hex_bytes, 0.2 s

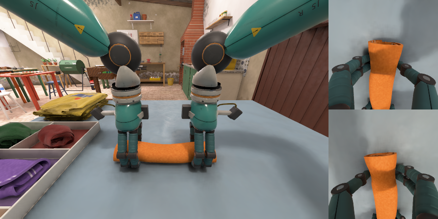R 86 230 243, 0 100 2, -1 2 -100, 55, tips 0 -37 145, 12 35 147, -12 35 147. L -77 231 244, 1 100 3, 1 -3 100, 55, tips 0 37 145, 12 -36 147, -12 -35 147. Base. Head 0 24. Camera 251, 0 41 91, 100 0 0

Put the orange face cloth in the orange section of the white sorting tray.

80080080081F7FE800A618008268008007C18008007BF800800800800800800800A518007D780080083F80080083F800800800800800800
